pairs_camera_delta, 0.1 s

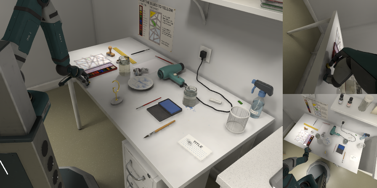R -311 -69 1329, 55 58 60, -21 -60 77, 3, tips 17 33 106, 18 58 108, 7 44 74. Base. Camera 717, 1 -81 -58

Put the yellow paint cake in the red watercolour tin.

position x=+0 y=+0 z=+0 rotation rx=+0.1 ry=-0.1 rz=+0.0 grip=-3 thumb thumb_x=+0 thumb_y=+2 thumb_z=+0 index index_x=+1 index_y=-5 index_z=+0 middle middle_x=+0 middle_y=+0 middle_z=+0 | base forward=+0 left=+0 turn_left=+0.0
